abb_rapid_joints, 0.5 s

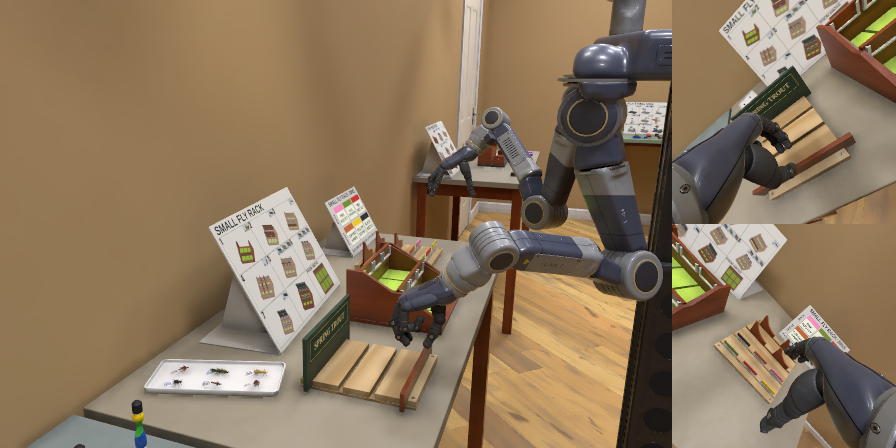R joints 21 20 14 115 24 -107 -38, 422 -320 218, 0 0 -100, 96 27 0, 96, tips 15 -12 123, 21 106 124, 4 106 125, -13 107 122, -28 104 102. L joints -10 -14 54 111 39 -71 -42, 343 380 86, 7 0 -100, -100 -1 -7, 22, tips 15 -29 124, 23 -65 125, 6 -65 126, -10 -41 66, -21 -40 60. Torso joints 722. Base. Camera 112 1344 576, 37 -89 -26, -93 -38 0
T_ROB_R: MoveAbsJ [21.0,19.7,14.2,115.0,24.3,-107.5,-38.2], vmax, fine, tool0;
T_ROB_R: g_MoveTo 96.0;
T_ROB_R: Set_thumb [15.0,-12.0,123.1];
T_ROB_R: Set_index [21.1,105.7,124.2];
T_ROB_R: Set_middle [4.0,106.2,125.3];
T_ROB_R: Set_ring [-12.5,106.7,121.6];
T_ROB_R: Set_little [-28.2,104.4,102.2];
T_ROB_L: MoveAbsJ [-9.8,-14.4,54.1,110.7,38.8,-70.8,-42.3], vmax, fine, tool0;
T_ROB_L: g_MoveTo 21.5;
T_ROB_L: Set_thumb [14.9,-28.5,124.3];
T_ROB_L: Set_index [23.2,-64.7,125.1];
T_ROB_L: Set_middle [6.5,-65.3,125.7];
T_ROB_L: Set_ring [-10.1,-40.7,65.8];
T_ROB_L: Set_little [-21.1,-39.5,59.5];
Set_torso [721.7];
Set_base [0.0,0.0,0.0];

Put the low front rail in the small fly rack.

T_ROB_R: Set_thumb [14.9,-11.9,123.1];
T_ROB_L: MoveAbsJ [-9.2,-14.9,54.2,106.7,40.1,-67.6,-45.2], vmax, fine, tool0;
T_ROB_L: g_MoveTo 21.7;
T_ROB_L: Set_thumb [14.8,-28.6,124.3];
T_ROB_L: Set_ring [-10.2,-40.7,65.9];
T_ROB_L: Set_little [-20.8,-39.5,59.6];
Set_base [0.1,0.0,0.0];
